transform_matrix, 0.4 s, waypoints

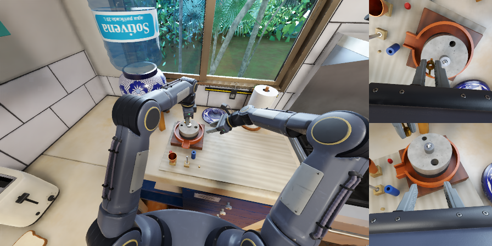R 566 -78 159, 24 66 -71, 94 -34 0, 50. L 571 54 186, 0 0 -100, 98 22 0, 15. Base. Camera 55 9 694, 70 8 -71, 12 -99 0
right matrix: 0.246 0.939 0.241 0.566 0.666 -0.344 0.662 -0.078 0.704 -0.002 -0.710 0.159; gripper: 0.050
left matrix: -0.222 0.975 -0.002 0.571 0.975 0.222 0.001 0.054 0.001 -0.001 -1.000 0.186; gripper: 0.015
base: 0.000 0.000 0.000

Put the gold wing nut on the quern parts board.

right matrix: 0.246 0.939 0.241 0.566 0.666 -0.344 0.662 -0.079 0.704 -0.002 -0.710 0.159
left matrix: 0.272 0.962 -0.001 0.541 0.962 -0.272 0.002 0.059 0.002 -0.002 -1.000 0.181; gripper: 0.000
